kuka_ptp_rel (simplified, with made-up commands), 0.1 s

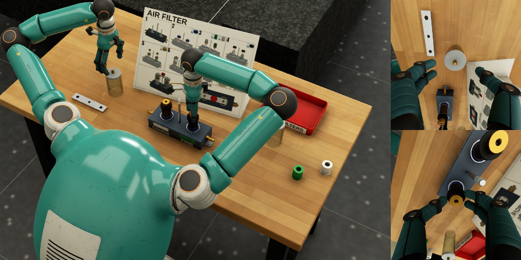R joints 140 56 -81 115 116 -87 54, 395 -45 967, 0 0 -100, 82 57 0, 32, tips 0 -25 145, 12 24 146, -12 24 146. L joints 121 95 -67 114 -67 102 50, 437 307 988, 0 0 -100, 100 0 0, 74, tips 0 46 145, 12 -45 146, -12 -45 146. Torso joints 355. Base. Camera -653 -660 2337, 55 32 -77, 50 -86 0

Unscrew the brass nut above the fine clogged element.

R: PTP_REL {A1 1.07, A2 0.03, A3 -1.35, A4 0.04, A5 0.54, A6 0.96, A7 12.45}
R: GRIP(32.1)
L: GRIP(74.7)
